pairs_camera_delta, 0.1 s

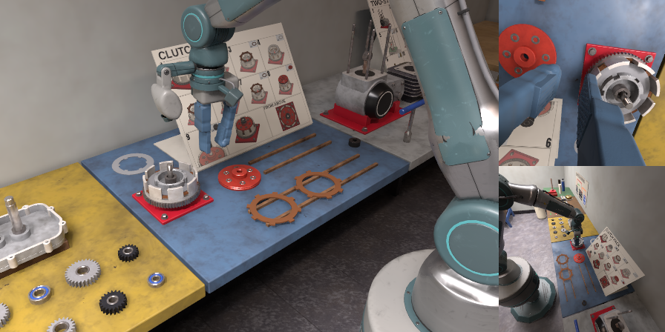R -88 -44 944, -5 86 51, -85 23 -48, 23. Base. Camera 584, 1 -85 -52

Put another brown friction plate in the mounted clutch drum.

position x=+61 y=+0 z=+16 rotation rx=-0.9 ry=-2.4 rz=-0.1 | base forward=+0 left=+0 turn_left=+0.0
